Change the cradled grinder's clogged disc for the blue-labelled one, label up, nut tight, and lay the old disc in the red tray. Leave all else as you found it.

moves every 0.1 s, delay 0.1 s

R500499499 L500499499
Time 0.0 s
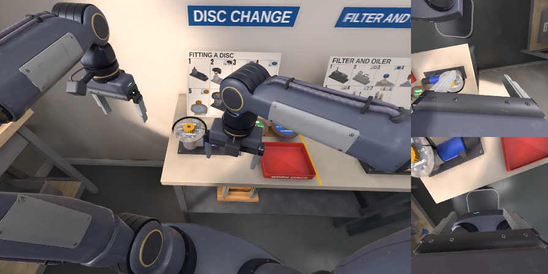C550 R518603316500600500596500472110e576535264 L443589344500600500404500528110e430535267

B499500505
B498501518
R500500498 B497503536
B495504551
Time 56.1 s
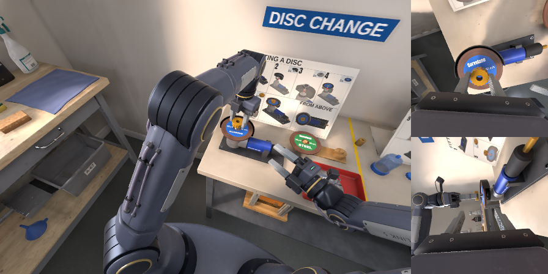C551 R556620330443510581506600492070e604546247 L532622366500600500575500434043e493545299

L499505499
L499504499
L499503499
hold
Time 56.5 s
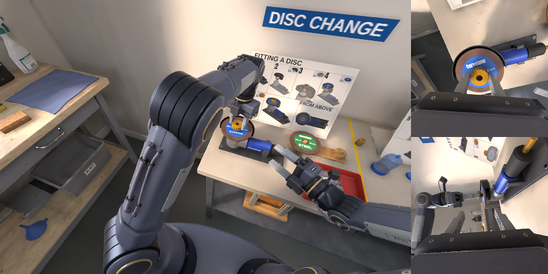C551 R557620329443509581505600492070e604546246 L532624365500600500575500434043e494546299

hold
hold
L499501500500511500500
L499501500500524500500
L498501500500539500500
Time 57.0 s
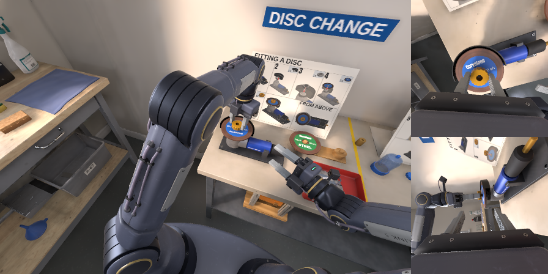C551 R557620329443509581505600492070e604546247 L532624365500600500568500427043e494546300

L498501500500549500500
L498501500500555500500
L498501500500555500500
L498501500500555500500
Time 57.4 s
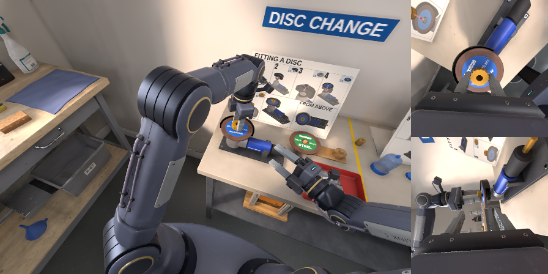C551 R557620330443509581505600492070e604546247 L532625365500600500505500400043e489545303

L498501500500556500500
L498501500500555500500
L498501500500555500500
L498501500500556500500
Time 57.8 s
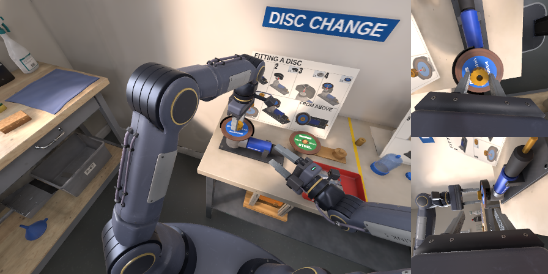C551 R557620330443509581505600492070e604546247 L532625365500600500433500426043e484545307

L499501500500556500500
L499501500500556500500
L499501500500556500500
L499501500500556500500
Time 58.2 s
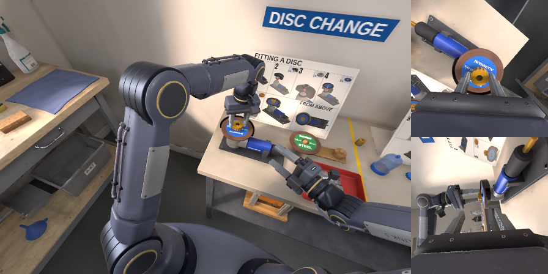C551 R557620330443509581506600492070e604546247 L532625365500600500401500486043e479546310

L499501500500555500500
L499501500500555500500
L499501500500555500500
L499501500500556500500
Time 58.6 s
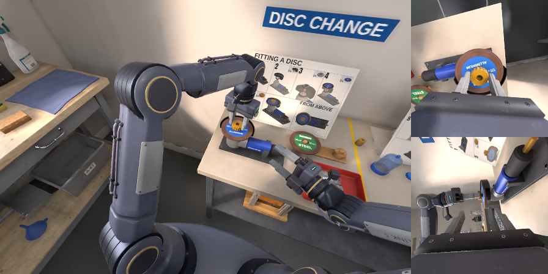C551 R557620329443509581506600492070e604546247 L532625365500600500428500569043e475547314

L499501500500555500500
L499501500500556500500
L499501500500556500500
L499501500500556500500
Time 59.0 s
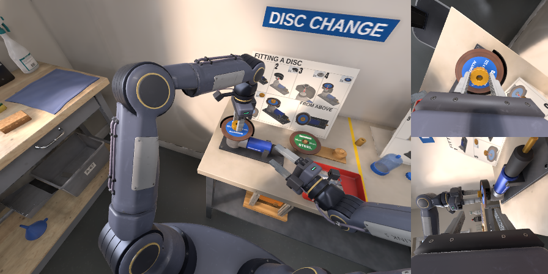C551 R557620329443509581506600492070e604546246 L532625365500600500488500599043e472549317

L499501500500556500500
L499501500500556500500
L499501500500555500500
L499501500500556500500
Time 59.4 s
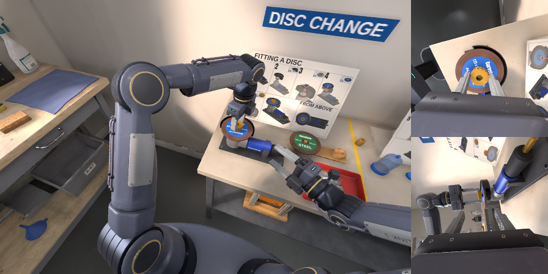C551 R557620329443509581506600492070e604546246 L532625365500600500571500571043e469552321

L499501500500555500500
L499501500500555500500
L499500500500556500500
L499500500500556500500
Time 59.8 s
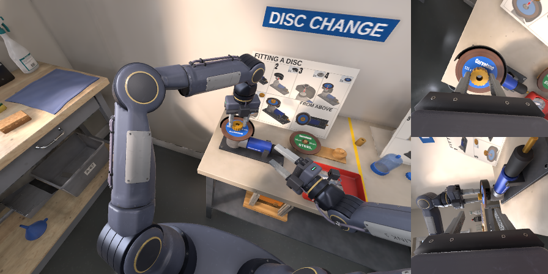C551 R557620329443509581506600492070e604546246 L532625365500600500600500509043e466555324

L499500500500555500500
L499500500500550500500
L499501500500542500511
L498501500500525500500
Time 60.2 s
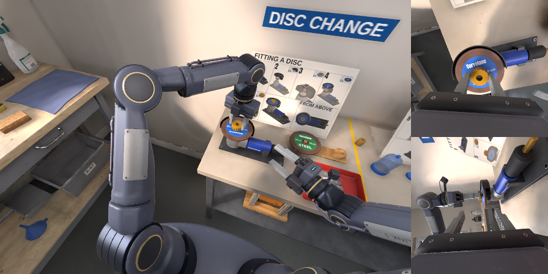C551 R557620329443509581506600492070e604546246 L532625365500600500573500431043e464558328

L498500500500509500500
L498500500500502500500
hold
hold
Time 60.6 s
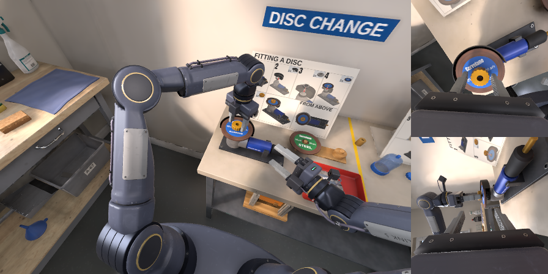C551 R557620329443509581505600492070e604546246 L532625365500600500562500421054e463559328

L500499498500497500500
L500499499501482500500
L499499499501466500500
L499499499500453500500
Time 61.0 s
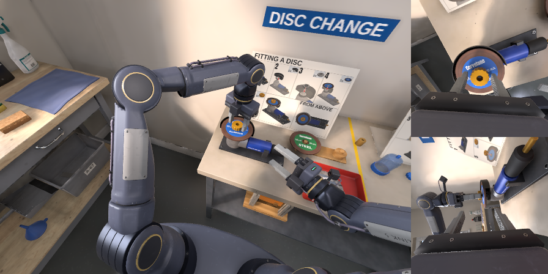C551 R557620329443509581506600492070e604546246 L532625365500600500574501433054e463558328

L500500499500446499500
L499500500500444500500
L499499499500442500500
L499499499500441500500
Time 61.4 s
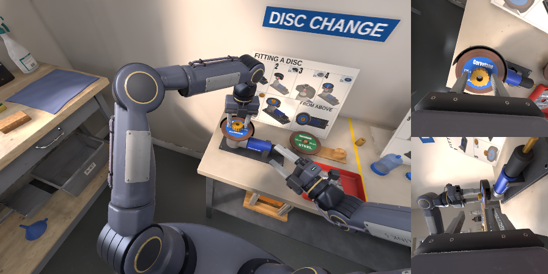C551 R557620329443509581506600492070e604546246 L532625365500600500600500503054e466555325

L499499499500443500500
L499499499500443500500
L499499500500442500500e506496494
L499499499500442500500
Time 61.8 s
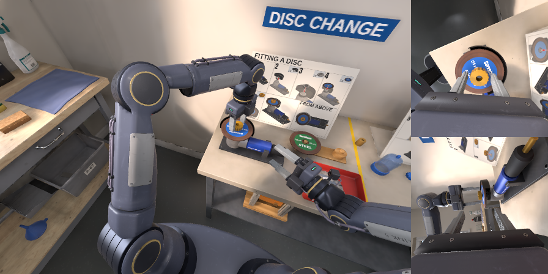C551 R557620329443509581505600492070e604546246 L532625365500600500565500576054e469552321

L499499499500442500500
L500499499500443500500
L500500499500443500500
L499500499500442500500
